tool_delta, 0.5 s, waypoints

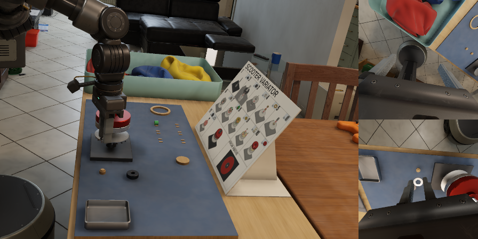R -126 497 978, 0 100 0, -46 0 89, 24. L -319 299 1624, 0 100 0, 52 0 -85, 110. Base. Camera 623, 5 40 92, 99 -13 0

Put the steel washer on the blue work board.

R500501569500500497498 L500500500 B500500500
